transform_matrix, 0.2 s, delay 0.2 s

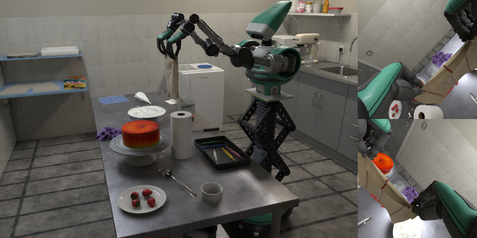R 653 -75 1338, -1 0 -100, 97 26 -1, 0, tips 15 41 124, 23 52 126, 3 47 125, -12 47 122, -28 49 109. L 656 113 1339, 0 0 -100, -97 26 0, 0, tips 13 -41 125, 22 -50 125, 4 -51 125, -12 -47 122, -28 -49 109. Base. Camera 1160 1732 1594, -29 -89 -34, -95 31 -1
right matrix: -0.260 0.966 -0.008 0.653 0.966 0.260 0.004 -0.075 0.006 -0.007 -1.000 1.338; gripper: 0.000; thumb: 0.015 0.041 0.124; index: 0.023 0.052 0.126; middle: 0.003 0.047 0.125; ring: -0.012 0.047 0.122; little: -0.028 0.049 0.109
left matrix: -0.261 -0.965 -0.001 0.656 -0.965 0.261 -0.004 0.113 0.004 0.000 -1.000 1.339; gripper: 0.000; thumb: 0.013 -0.041 0.125; index: 0.022 -0.050 0.125; middle: 0.004 -0.051 0.125; ring: -0.012 -0.047 0.122; little: -0.028 -0.049 0.109
base: 0.000 0.000 0.000

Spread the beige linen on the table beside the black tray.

right matrix: -0.260 0.966 -0.008 0.653 0.966 0.260 0.004 -0.074 0.005 -0.007 -1.000 1.338; thumb: 0.019 0.076 0.106; index: 0.019 0.030 0.116; middle: 0.005 0.038 0.121; ring: -0.012 0.048 0.122
left matrix: -0.261 -0.965 -0.001 0.655 -0.965 0.261 -0.004 0.114 0.004 0.000 -1.000 1.339; thumb: 0.019 -0.076 0.107; index: 0.018 -0.029 0.115; middle: 0.005 -0.041 0.120; ring: -0.012 -0.048 0.122; little: -0.028 -0.050 0.109
base: -0.011 0.109 -0.003
